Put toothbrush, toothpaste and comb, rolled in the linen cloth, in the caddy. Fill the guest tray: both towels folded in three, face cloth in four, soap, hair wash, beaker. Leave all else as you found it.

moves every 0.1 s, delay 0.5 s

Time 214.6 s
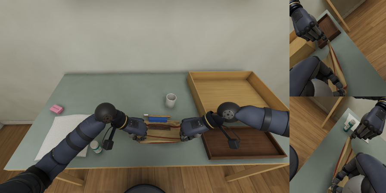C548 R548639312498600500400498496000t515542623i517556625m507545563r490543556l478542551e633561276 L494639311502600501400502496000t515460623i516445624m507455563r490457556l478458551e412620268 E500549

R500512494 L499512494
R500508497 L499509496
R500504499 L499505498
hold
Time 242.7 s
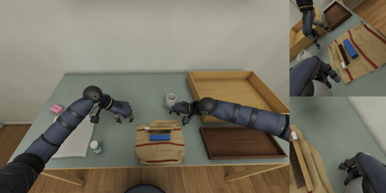C548 R547647348502600497433504574055t515499625i515593627m506543574r490540566l478539559e624574287 L479639337502600500401502489020t515478625i515429626m507456574r490460566l479461560e409613279 E500549

R501500504501483501500t500510500i500489500r500500501 L525508508501496500500
R500502504500483501500t500510500i500488500 L525510508501496500500t499499500
R497505504500483501500t500499500i500499500 L526511510500495500500
R496508504500483501500t500504499i500495499m500499498r500500498l501500499 L527512511500494500500i500500501
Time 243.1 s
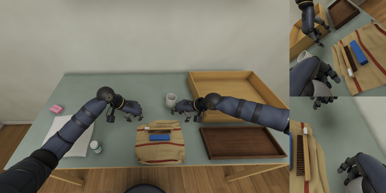C548 R550647350501600499416501555044t516507625i515588626m506543574r490540566l478539559e624572288 L490642341501600500401501483018t516477625i515431626m507456574r490460566l479461560e417615283 E500549

R495511504500483500500t499500500i500496500m500499500r500500499l501500500e486507513 L525513511501494500500
R495512503500483500500t500510500 L522514510501495500500
R494512502500484501500t500504500i500496500m500500501r500500501l500500501 L518515508500495500500
R495512501500486501500t500505500i500496500 L513514505500495500500
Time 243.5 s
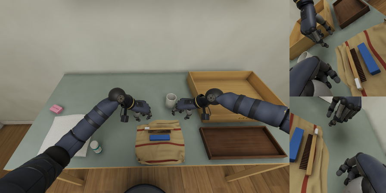C548 R550648352500600500405500532030t515516625i515577625m506544574r490540566l478539559e621575291 L501646345502600501403502476017t515476625i515431625m507456574r490460566l479461560e427617286 E500549

R497512500501491500500t500501500i500498500 L509513503
R498512500t500506499i500495499m500500498r500500498l500500499 L505513502
R498510500t500501500i500499500m500501500r499500500l500500499 L503511501
R499509500t500505499i500495499m500500499r500500499l500500499 L502509500
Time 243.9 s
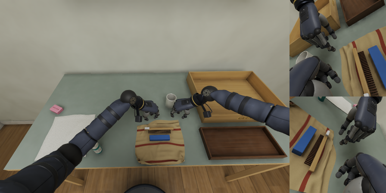C548 R548653354499600499400499507024t515520625i515573625m506543574r490540565l479539559e615579296 L512653350501600501405502469017t515476625i515430626m507456574r490460566l479461560e436617288 E500549

R500507500t500499500i500502500m500500501r500500501l500500501 L501507500
R499504500t500504500i500497500m499500500r500501500l501500500 L500505500
R499502500t500499501i500502501m500500501r500500501l500500501
hold
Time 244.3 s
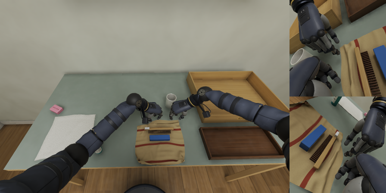C548 R546658354498600500400498496017t515524624i515569625m507543573r490540565l479539559e611582297 L515659351501600501406501465017t515476625i515430626m507456574r490460566l479461560e439618287 E500549

hold
hold
R500501500 L500501501
R499503500 L501503501
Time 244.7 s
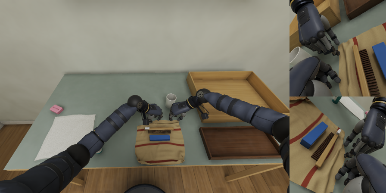C548 R546661354498600500400498496014t515526624i515568625m506543574r490540566l479539559e610583297 L516661351501600501406501465017t515476625i515430626m507456574r490460566l479461560e439618287 E500549

R499505500 L501504501
R499506500 L501505500
R499505500 L502506500
R499504500 L501505500
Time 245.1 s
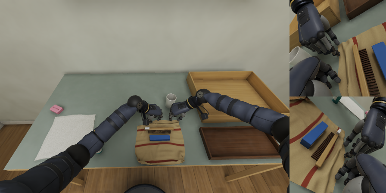C548 R546661354498600500400498496017t515525625i515569626m507543574r490540566l478539560e610584298 L515662352501600501406501465017t515476625i515430626m507456574r490460566l479461560e439618287 E500549

hold
R500505500 Lt501499500
Rt499500499
hold
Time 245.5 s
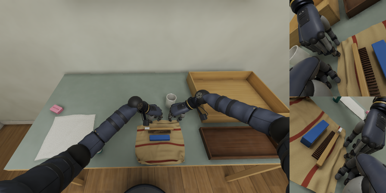C548 R546663354498600500400498496017t516525625i515569626m507543574r490540566l478539560e610585298 L516663352501600501406502465018t515476625i515430626m507456574r490460566l479461560e440619287 E500549

Rt500502499i500499499 Li500501500
Rt500508499i500493499m500500499r500500499l501500499 Lt501493499i500507499m500500499r500500499l500500499
Rt501516497i501486496m500500497r500500497l501500497 Lt501487497i501513497m500500497r500500497l500500497
Rt502521495i503481495 Lt502483495i502516495l501500497
Ri502486496m500500497r500500497l501500497 Lt501489497i501510497m500500497r500500497
Rt500504499i500497499m500500497r500500497l501500497 Lt500499500i500501500m500500497r500500497l501499497
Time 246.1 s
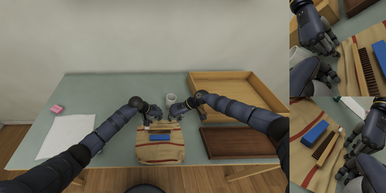C548 R546663355499600500400499496018t515524624i516569625m507543574r490540566l478539560e609585299 L516663352501600501406501465018t514476624i515430626m507456574r490460566l479461560e441619287 E500549

Rt499499501i499501501m500500497r500500497 L500501500t499505502i499496502m500500497r500500497
Rt500497501i500502501r500500499 Lt500502501i500498501m500500497r500500497l500500498
Rt500494502i499505502m500500502r500500502l500500501 Lt500502501m500500497r500500497l500500498
Rt500492503i499507502l500500503 Lt500500501m500500497r500499498l500499498
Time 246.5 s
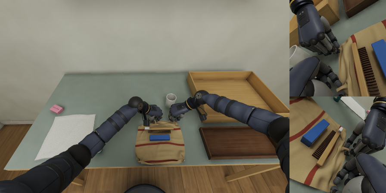C548 R545664354499600500400499496000t516541620i517554622m507543571r490540563l479539557e609585298 L516664352501600501406501465000t516461621i517445622m507456571r490460563l479461557e441619287 E500549

Rt499491504i498508503 Lt500496499i500504499
Rt499494503i499504502m499500504r500501504l500500503 Lt501493498i501507498m500499498r499499498l500499499
Rt500502500i500497499m499500502r500501502 Lt501488496i501511496l500499499
Rt501511497i502488496m500500499r500501499l500501499 Li502510496m500499498r500499498
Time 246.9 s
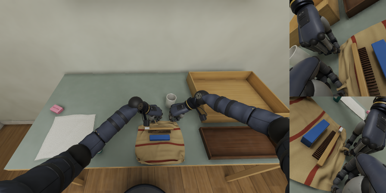C548 R545664354498600500400498496000t516540621i517555623m507543569r490540561l479539555e609585298 L516664352501600501406502465000t516463622i517444623m507456567r490460560l479461554e441619287 E500549

Rt502517494i503483494m500500497l500500497 Lt501489496i502510496l500499499
Rm500500497r500500497 Li502511496r500499499
Rt501510496m500500497r499500497l501500498 Lt501488496r499499499
Rt501510496i502490496m500500497l501501498
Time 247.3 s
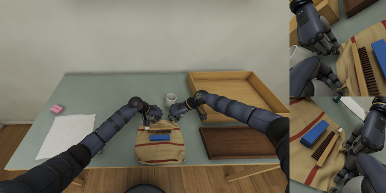C548 R545663355498600500400498496000t515536623i516560625m506543573r491540565l479539559e609585298 L516664352501600501406502465000t516461621i517446622m507455564r490459558l479459552e441619287 E500549

Rt501511496m500500497r500500497l501501498 Li502512496r500499499
Ri501489495m500500497l500500498 Li502512495
Ri501488495m500500497r500501497l500500498 Lt501487495
Rt502512495m500500497l500500498 L500502500500500500500t501486495i502513495
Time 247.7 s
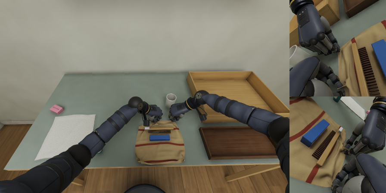C548 R545663355498600500400498496000t516544621i517552623m506543570r490541562l479539556e609585298 L516664352501600501406502465000t516461622i517446623m507455563r490458556l478458551e441619287 E500549

Rm500501498r500501498l500501498
Rm500501498r500501498
Rl500501499 Lt501485495
R501501500r499501499
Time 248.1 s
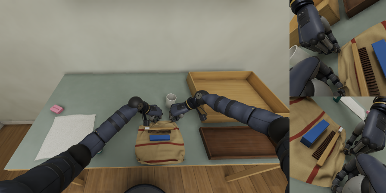C548 R545663354498600500400498496000t515543622i517553623m506544566r490541559l479540553e609585298 L516664352501600501406502465000t516461622i517447623m507455563r490457556l478458551e441619287 E500549

R501500500 L499501500i502514494
R502498500 L499499500t501485494
R503495500 L498495500t501485494
R503491499 L498491499
R502489497i502487495 L498489498
R502489496 L498489496
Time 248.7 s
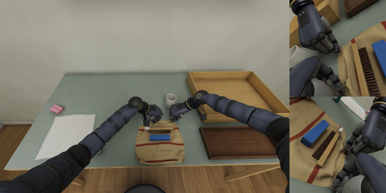C548 R545663354498600500400498496000t515543622i517553623m506545563r490542556l478541551e609585298 L516664352502600501406502465000t516461623i517446624m507455563r490457556l478458551e440619287 E500549

R503490496t500498502i500502502m500499511r500498510l501498509e507491499 L497489495
R502491496i500501502 L498490495
R501493497t500500502i500499501 L499493496
R501496497t500502501i500496500l500500502 L499496497
